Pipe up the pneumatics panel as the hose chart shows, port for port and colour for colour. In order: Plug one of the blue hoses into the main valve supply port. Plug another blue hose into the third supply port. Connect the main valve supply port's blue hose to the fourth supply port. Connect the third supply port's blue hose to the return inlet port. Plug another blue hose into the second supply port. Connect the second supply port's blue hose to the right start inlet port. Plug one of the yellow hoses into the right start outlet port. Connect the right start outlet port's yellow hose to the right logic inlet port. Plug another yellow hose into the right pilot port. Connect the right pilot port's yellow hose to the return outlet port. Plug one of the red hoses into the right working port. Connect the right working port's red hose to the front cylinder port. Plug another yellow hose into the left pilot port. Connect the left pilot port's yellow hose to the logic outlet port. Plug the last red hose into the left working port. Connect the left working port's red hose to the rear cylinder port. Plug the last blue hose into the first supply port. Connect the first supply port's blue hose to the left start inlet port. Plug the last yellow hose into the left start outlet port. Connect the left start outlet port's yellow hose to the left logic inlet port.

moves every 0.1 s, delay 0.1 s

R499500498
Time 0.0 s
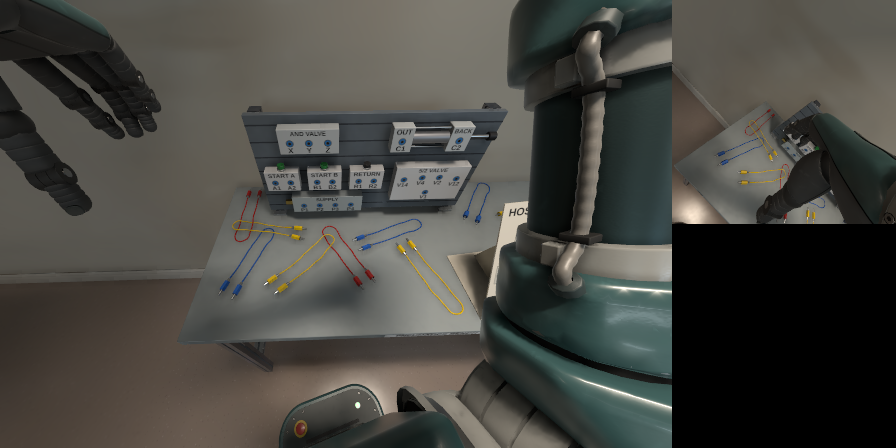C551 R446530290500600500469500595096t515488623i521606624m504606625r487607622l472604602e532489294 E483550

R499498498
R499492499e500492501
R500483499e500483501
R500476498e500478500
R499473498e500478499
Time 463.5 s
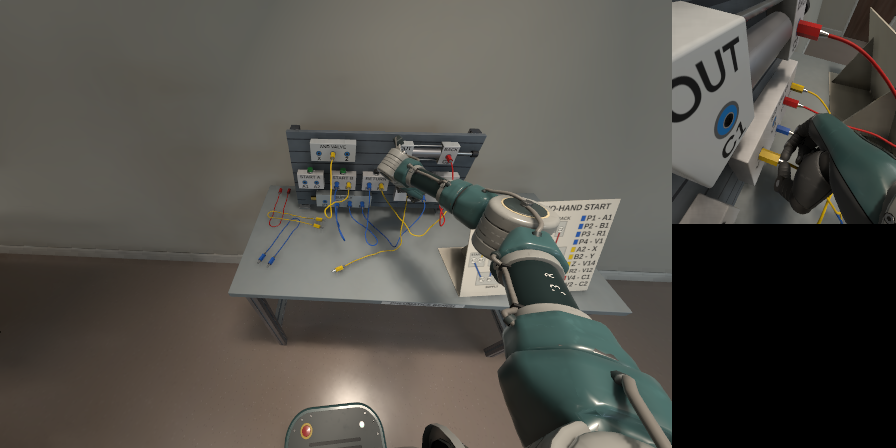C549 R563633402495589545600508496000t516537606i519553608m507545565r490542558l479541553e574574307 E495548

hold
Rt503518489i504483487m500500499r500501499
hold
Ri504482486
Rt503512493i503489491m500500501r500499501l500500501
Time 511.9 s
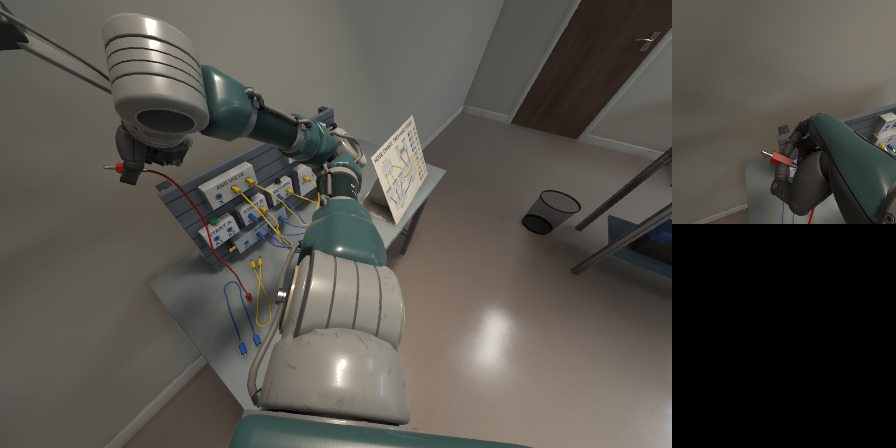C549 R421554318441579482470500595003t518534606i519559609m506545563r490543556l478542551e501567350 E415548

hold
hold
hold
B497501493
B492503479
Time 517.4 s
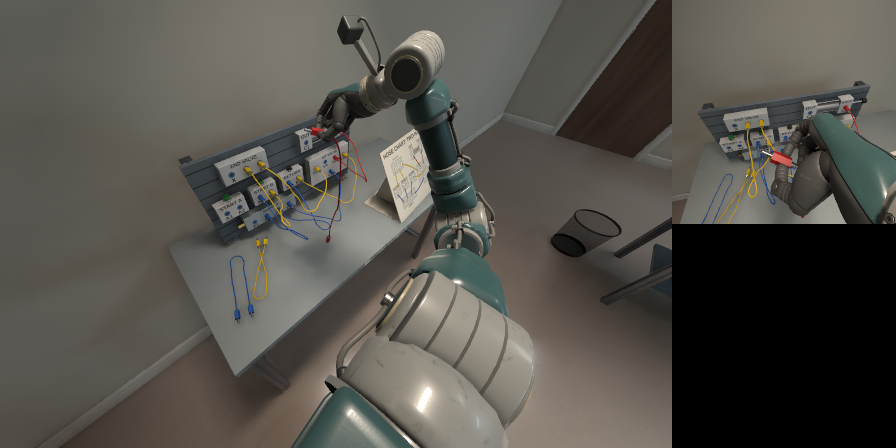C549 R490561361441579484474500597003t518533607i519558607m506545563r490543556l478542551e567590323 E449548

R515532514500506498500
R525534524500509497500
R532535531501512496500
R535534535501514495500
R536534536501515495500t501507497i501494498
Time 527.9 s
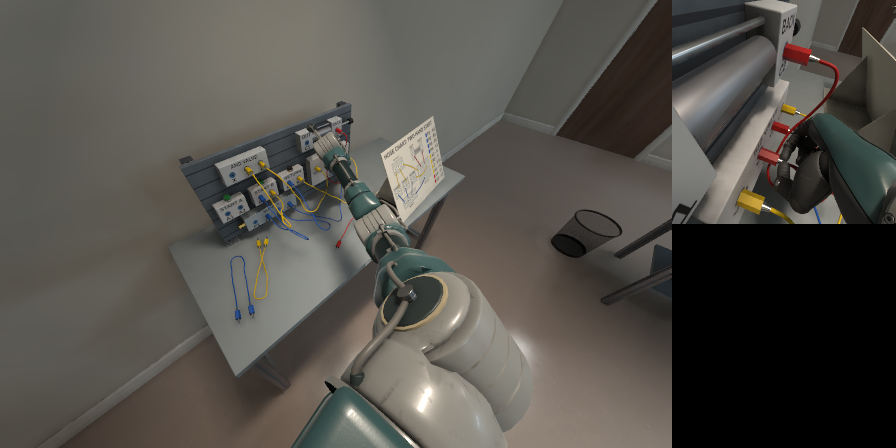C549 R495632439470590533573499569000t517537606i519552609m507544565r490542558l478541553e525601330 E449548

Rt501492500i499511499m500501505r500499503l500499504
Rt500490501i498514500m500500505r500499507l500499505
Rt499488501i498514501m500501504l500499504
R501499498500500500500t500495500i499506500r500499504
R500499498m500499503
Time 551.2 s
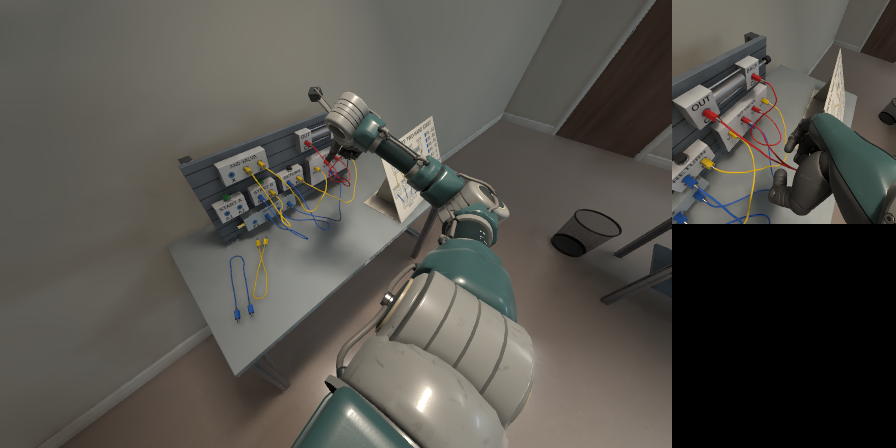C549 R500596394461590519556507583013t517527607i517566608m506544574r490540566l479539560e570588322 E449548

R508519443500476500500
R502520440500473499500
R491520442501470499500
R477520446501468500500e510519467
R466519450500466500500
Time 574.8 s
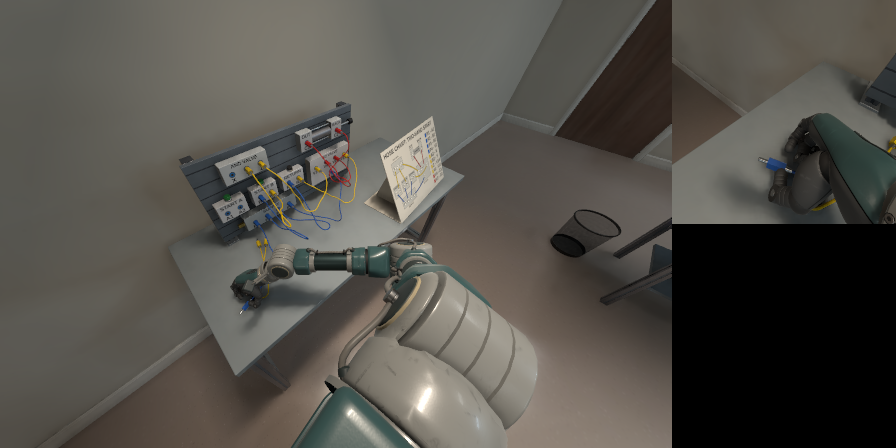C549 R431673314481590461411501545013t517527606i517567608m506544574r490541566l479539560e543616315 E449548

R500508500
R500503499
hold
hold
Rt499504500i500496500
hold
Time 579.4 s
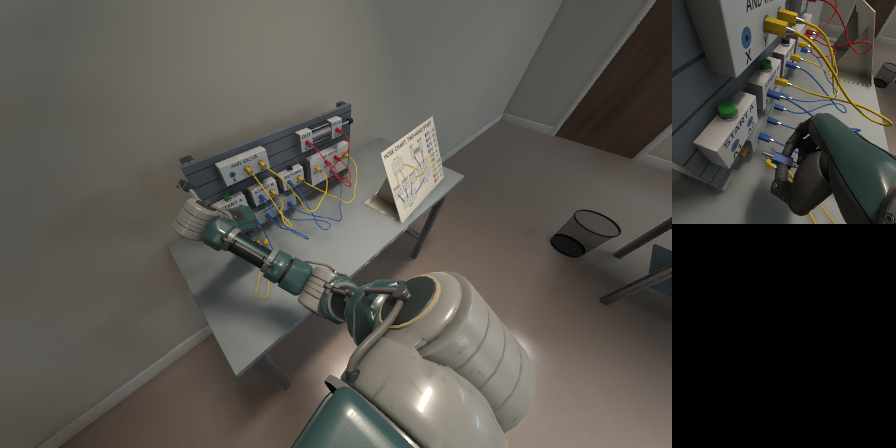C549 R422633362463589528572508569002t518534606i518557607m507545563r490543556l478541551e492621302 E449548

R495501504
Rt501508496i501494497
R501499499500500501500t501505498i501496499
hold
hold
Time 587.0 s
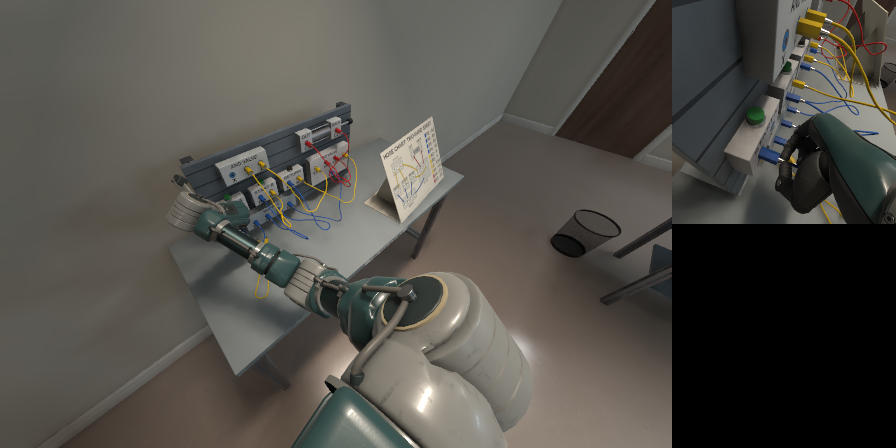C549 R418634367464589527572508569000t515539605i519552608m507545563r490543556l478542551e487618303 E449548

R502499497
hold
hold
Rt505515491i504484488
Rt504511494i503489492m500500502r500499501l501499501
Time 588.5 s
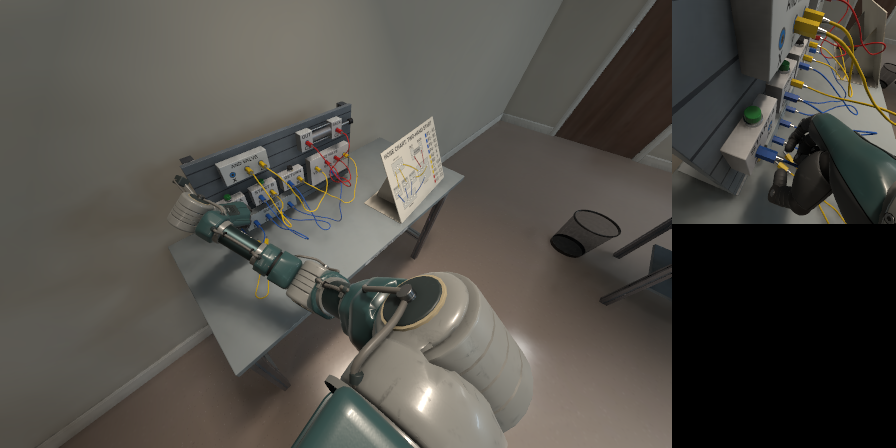C549 R418634367464589527572508569013t518527606i517567608m506543574r490541565l479539559e488618303 E449548

R505488494e502498504
R508481491e503498505
R509477490
R506483492
R503492496
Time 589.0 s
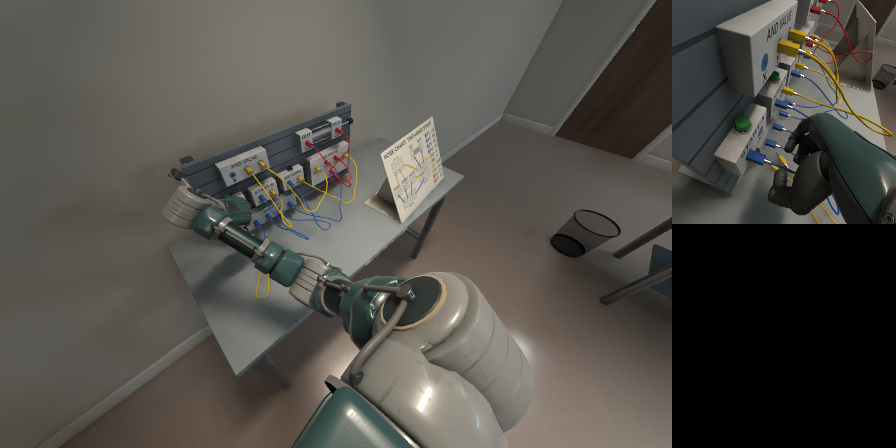C549 R422626363464589527572508569013t518527606i517567608m506543574r490541566l479539559e489618304 E449548

hold
hold
R509498485500499499500t500501500i500498500
R518496470500497499500t500502499i501497499
R525495457500494499500t501510496i502490495m500500498r500500498l500500499e516524474
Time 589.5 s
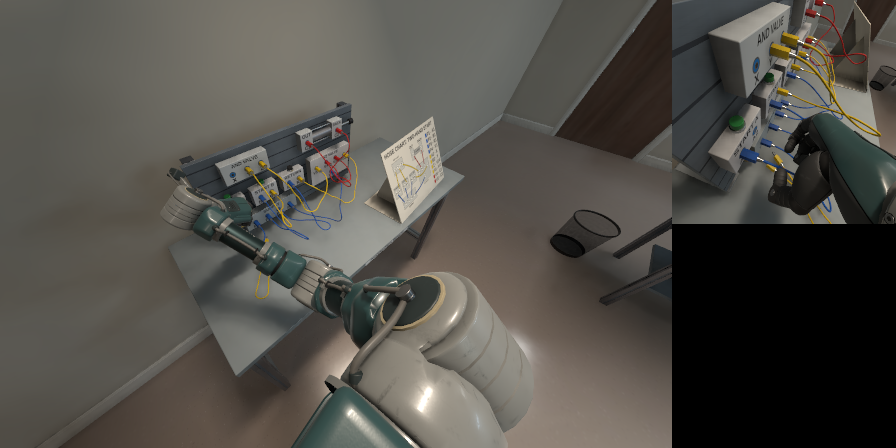C549 R426625357464590526571508570011t518528606i518565608m506543574r490541566l479539559e493621302 E449548

R530496451500492499500t500502500i500498500m499500500r500499500l500500501e511531453
R534501448500488498500t500508497i501492497m500500498r500500499l500500499e520532450
R534505451501482498500t499497502i499504503m500500501r500500501l500500501e536527463
R529507460501475497500r500500501e547519481
R523506469501469497500e550513492
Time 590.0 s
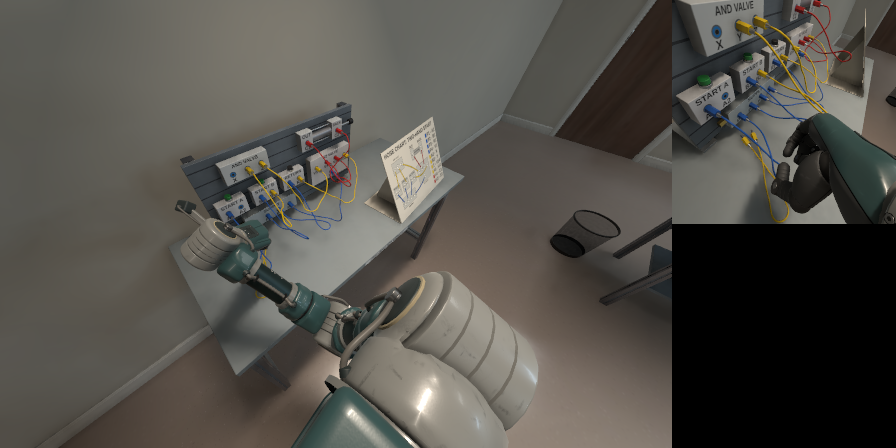C549 R440625335461590519553506584003t518534605i518560606m506543573r490540565l478539559e502634285 E449548

R516505475501465497500t500498501e550507500
R513506477501463497500e551503503
R511517479502464498500e558499500
R510532480502467498500
R509546484501475499500
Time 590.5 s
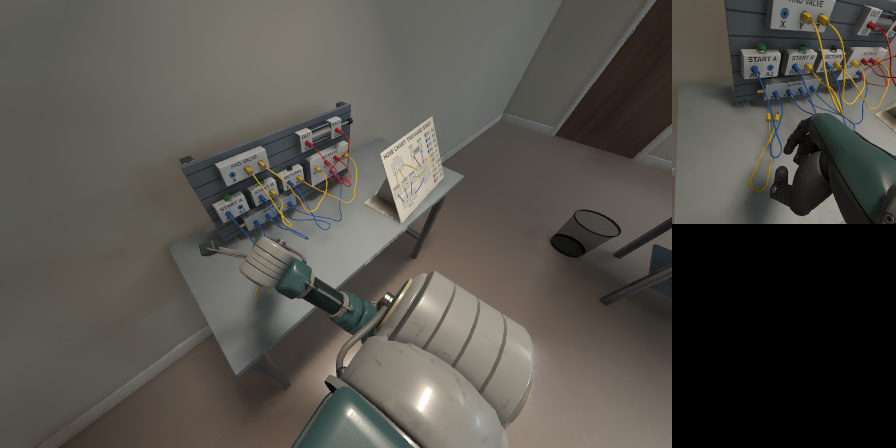C549 R448631322462592496493502600008t517531606i518564608m506543574r490540566l478539560e529637284 E449548

R507555488500483500500
R506555491500488500500e541492486
R505550492501491500500e531492492
R503542495501492500500e522493496
R501533497501493500500e515494499
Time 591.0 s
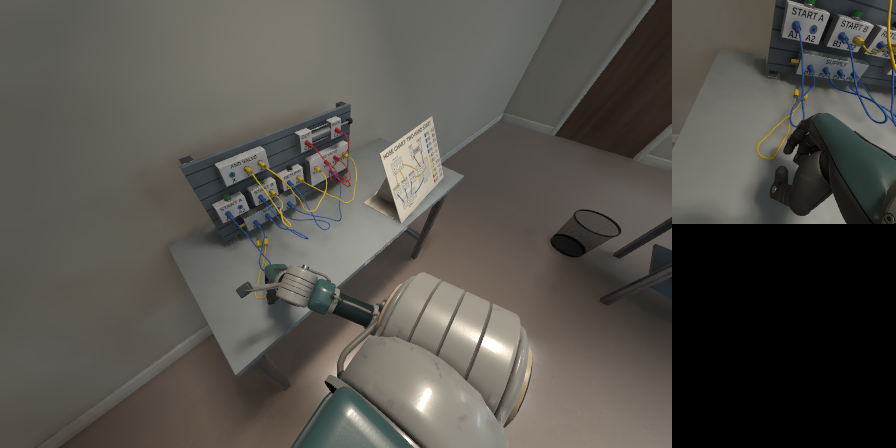C549 R451660317466593486464501593008t517531606i518564608m506543574r490540566l478539560e555633278 E449548

R501519498501495500500e508496500
Re504498500
hold
hold
R488505504
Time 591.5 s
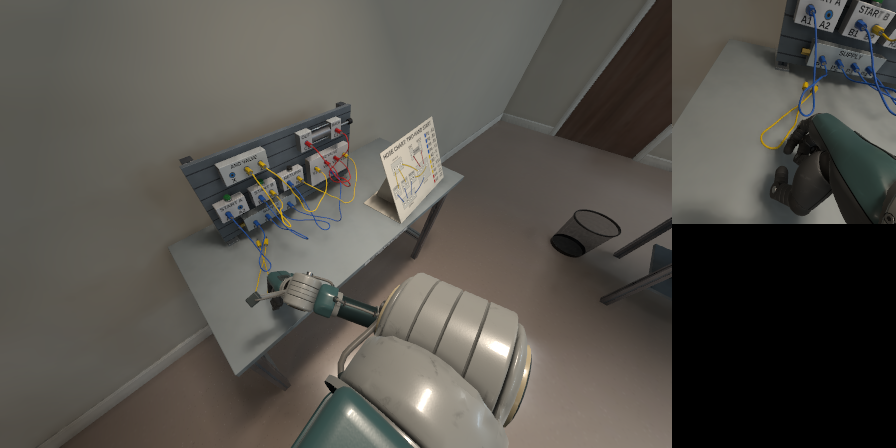C549 R451665316467593485460500592008t517531606i518564608m506543574r490540566l478539560e557632278 E449548

R477512509
R475517510
R480518508
R489517504
R497514501501501501500
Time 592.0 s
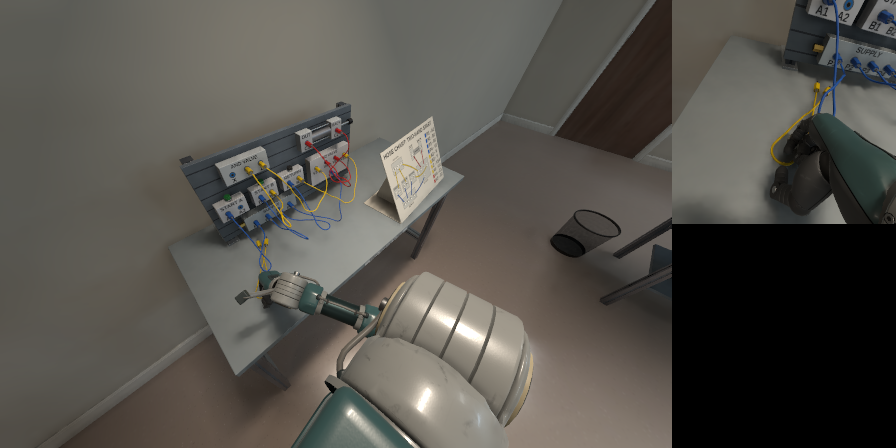C549 R442673321467593485460501592008t517531606i518564608m506543574r490540566l478539560e547635279 E449548

R501508498
R501503498
R500501499
hold
Rt500502500i500497500
Rt500505500i500495500
hold
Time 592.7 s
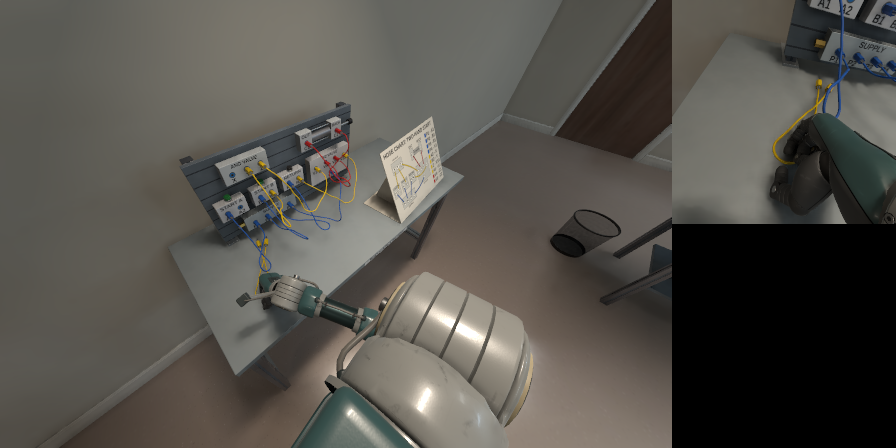C549 R442675321466593486461500592005t518532606i518562608m506543574r490540566l478539560e547636278 E449548

Ri501495500
Ri501495500
hold
Rt500502500i500495500
Ri500496500
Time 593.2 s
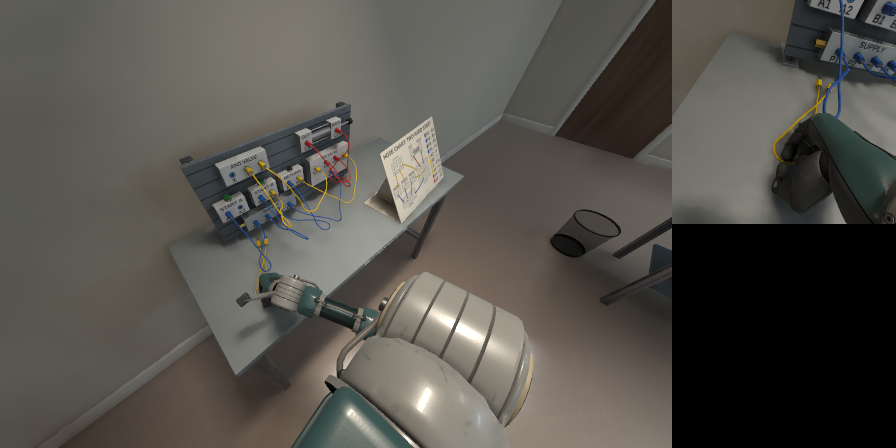C549 R442675321466593486461500592000t518536606i519555608m506543574r490540566l478539560e547636278 E449548

Rt499503500i500496500
Rt500503501i501496500
Rt500503500i501496499
Rt500504500i501496499
Rt499500500i500499500
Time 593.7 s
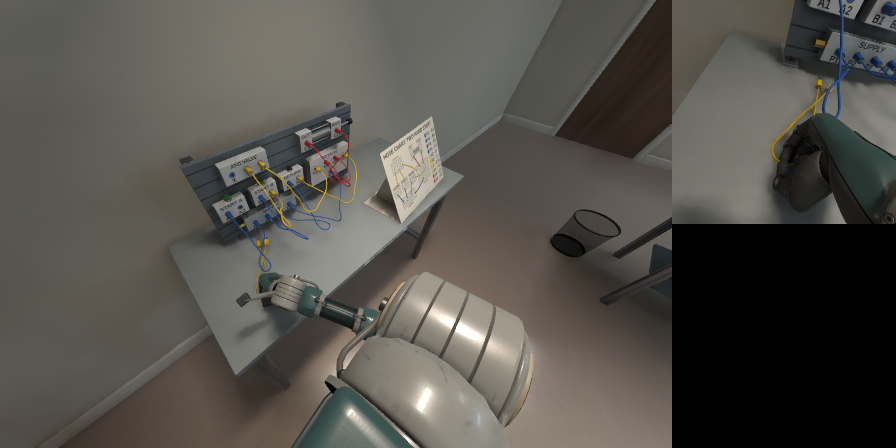C549 R442675321466593486461500592000t518538607i520551608m506543574r490540566l478539560e547636278 E449548

Rt500504498i500496497m500500499r500500499l501500499
Rt500507496i501492495m500500497r500500497l501500497
Rt501510495i502490494
Rm500500497r500500497l501500497
Rm500500497r500500497l501501497
Rm500500497
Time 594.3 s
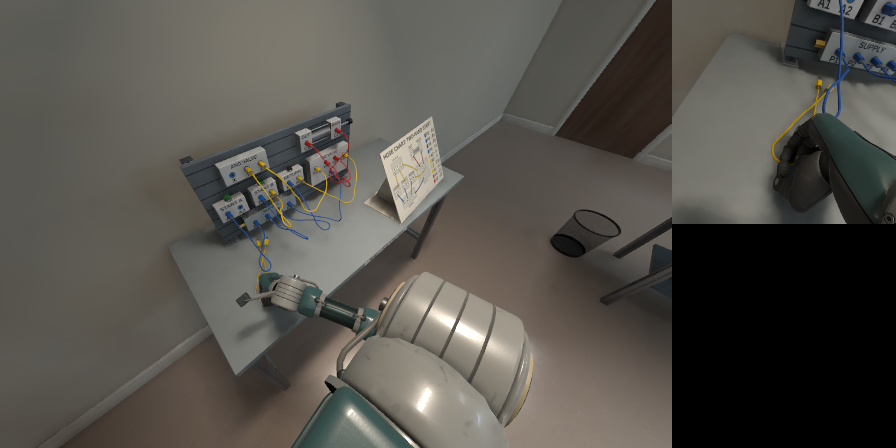C549 R441675321466593486461500592000t518538606i519551608m506544571r490540562l479539557e547636278 E449548

Rm500500497r500500497l500500498
Rm500500497r500501497l500500498
R500501497m500500497l500500498
R498499489m500500497r500501498l500501498
R495496477m500500497r500501498
R492493465500501500500t501510494i502490493m500501498l500501499e495505481
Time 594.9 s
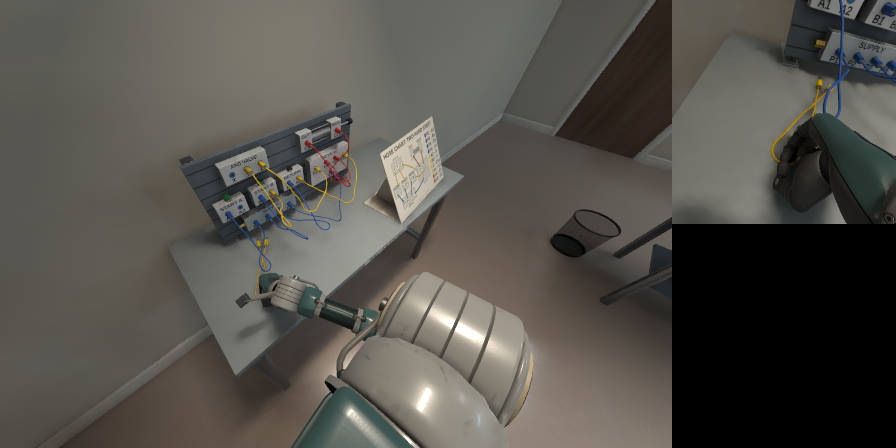C549 R441675318466593486461500592000t518538607i519551608m507544565r490541558l479540552e546636275 E449548

R491490458t501508496i502493495m500501498r500501499l500501499
R491487455t500505497i501495496
R491483456500498500500r499501499
R492478458499495501500m500500501
R494472461499492502500e501500500
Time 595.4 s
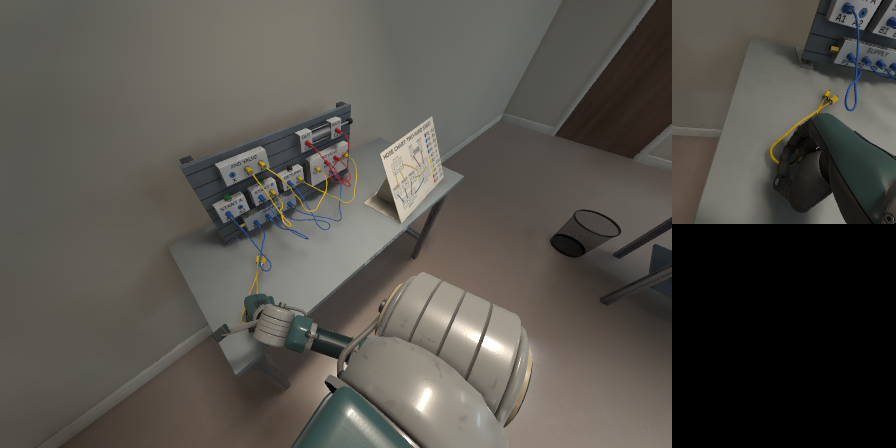C549 R437669299466593486461500592000t518538607i519551608m507545563r490542556l478541551e544638265 E449548

R496467466499489502500e503499513
R498463472498485503500
R499458480498481503500t501507497i502493496
R502455488498479502500t501508496i502492495m500500499r500501500
R504454499498476501500
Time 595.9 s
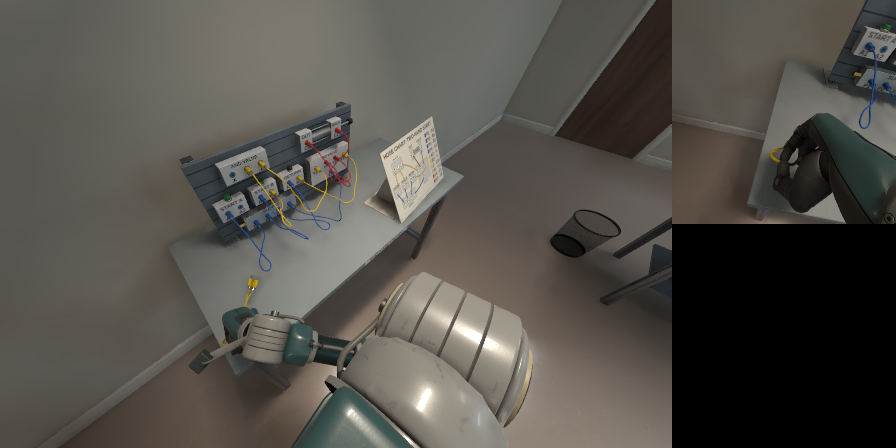C549 R435651282466591476441499581000t518538607i520551608m507545564r490542556l478541551e544638270 E449548

R505454508498474501500t499510494i499491494e495482566
R506455516498474501500i502490493e496475571
R507457519498474501500l500501500
R507460518498476501500
R506464517498478501500
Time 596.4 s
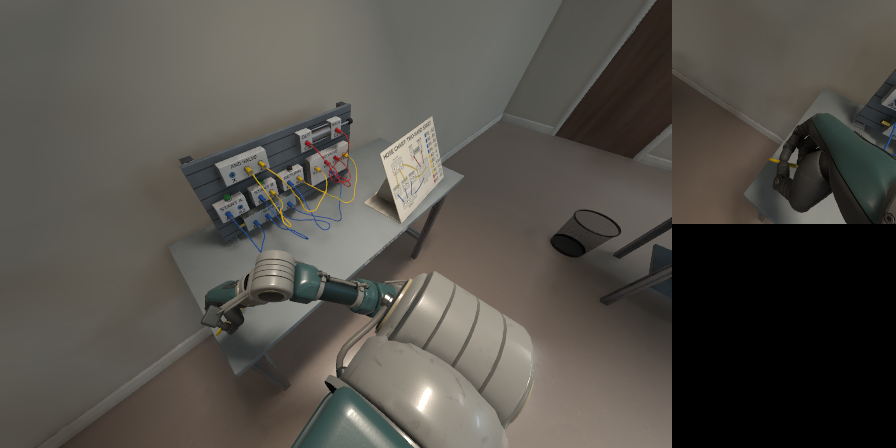C549 R439628286479590461412500548000t518538607i520551608m507545563r490543556l478541551e541629299 E449548

R506469514499482500500
R505476511499486500500t501511494
R502486505499492500500t500508496i501493495r500500499
Rt500505497i500495497
R500499498
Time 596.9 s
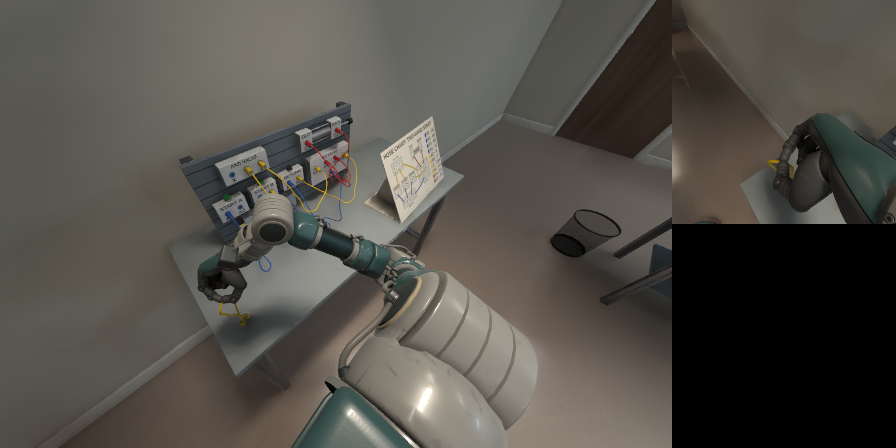C549 R442614293491589454402501520000t518538607i520551608m507545563r490543556l478542551e537619314 E449548

Rm500500501r500500501
Ri501495496l501499500
hold
hold
hold
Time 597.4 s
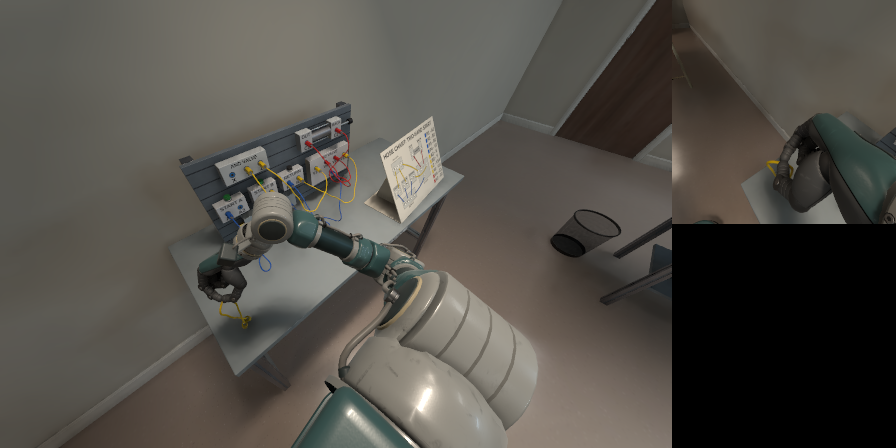C549 R442614293491589454402501520000t518538607i519551608m507545563r490543557l478541551e537619314 E449548

R501509504
R503519510501500501500
R509527515502500500500
R514530519502500500500
R518530520502499500500
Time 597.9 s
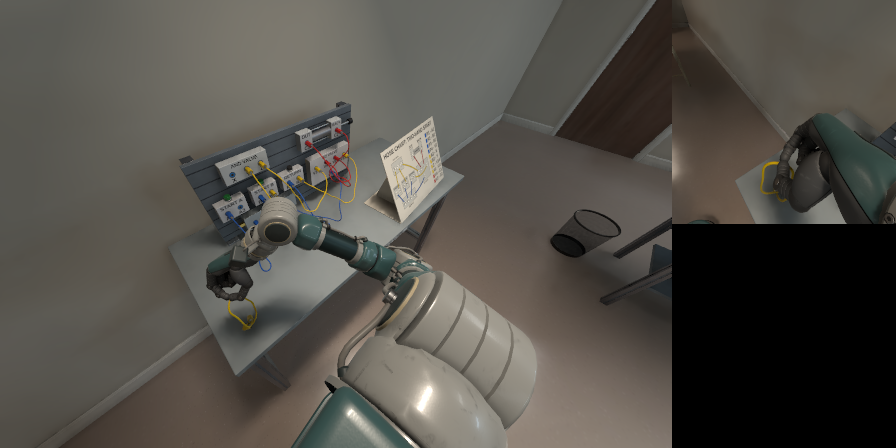C549 R444622298491589456402500520000t518538607i519551608m507545563r490543557l478541551e546619311 E449548

R521529521t500506497i501494496
R523529521502499500500t501507496i502493496r500500499e529496489
R523528521502499500500t500506497i501494496e526496488
R523527520t500506497
R524527521502499500500
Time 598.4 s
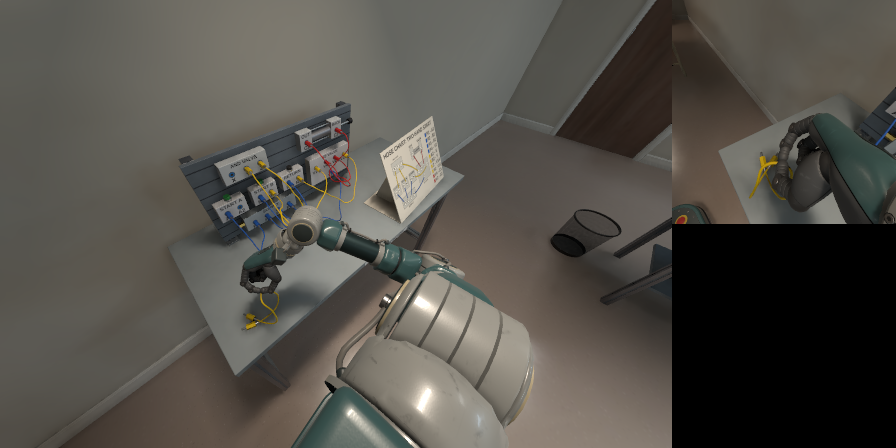C549 R454637309492590457402500518000t519538607i522550608m507545563r490543556l478541551e558617306 E449548

R524528521502499499500i501495497
R524527520502499499500
R524527520
R525527520501499500500
R525526520502499500500
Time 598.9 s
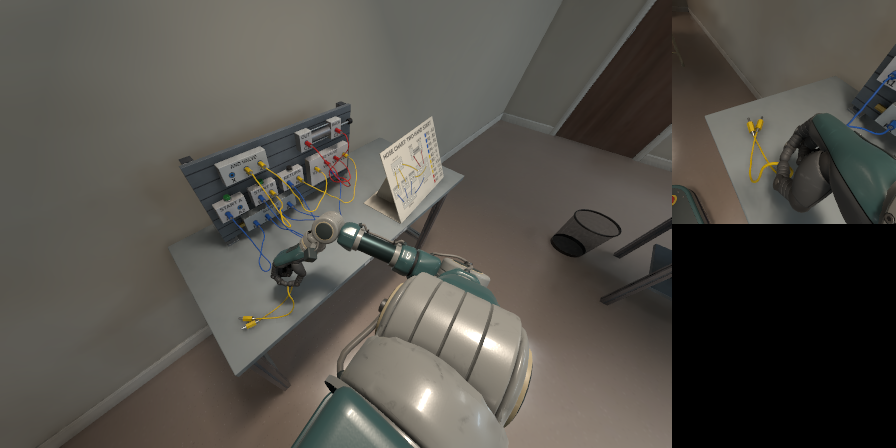C549 R468653321493591459401500517000t518538607i519551608m507545563r490543556l478541551e569614302 E449548

R525526521
R525526521502500499500
R525526520502500499500
R522523518i501494496
R520521516502499500500t500505497
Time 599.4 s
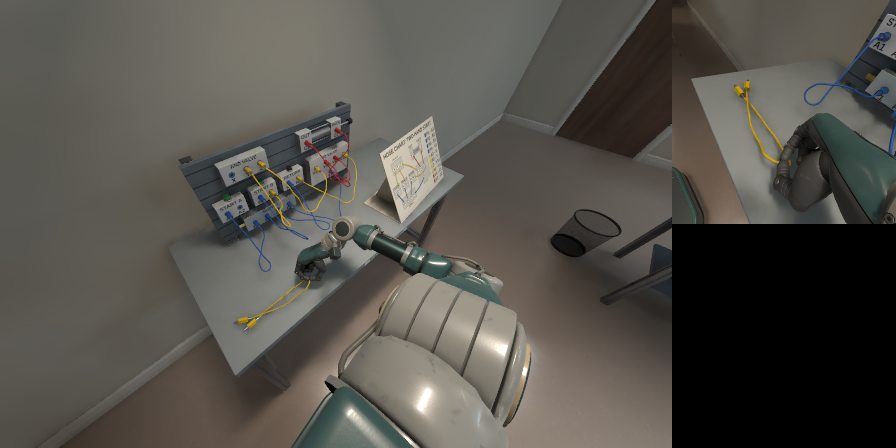C549 R481667333494592462401500516000t518539607i519551609m507545563r490543556l478541551e571614299 E449548

R516517514
R512512510502500499500
R507506505
R503502501
R500500499500500500500
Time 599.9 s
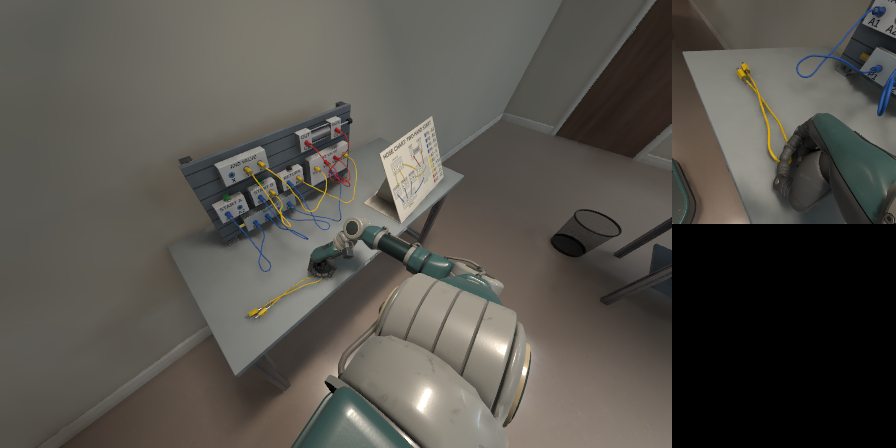C549 R488674339495593463401500515000t518539607i519551609m507545563r490543556l478541551e571614299 E449548

hold
Rr500500501
Rt500502498i500499497m500500502r500499502l500499501
R501500498t500495501i499508499m500498504r500499504l501499505
Rt500490500i499514499m500499506r500498507
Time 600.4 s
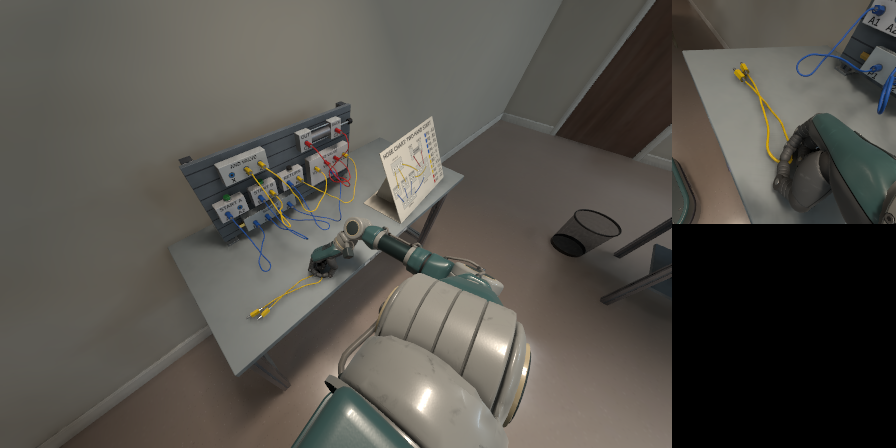C549 R488674339495593463401500515000t518538606i519552608m507544565r490542557l478541552e571614299 E449548

R501499498t500489501i498514500r500499504l501499507
R500492498i499508501l500499504
R500484498t500497500m500500505r500500502
R499475498l500500501
R497468497499499500500r500500502
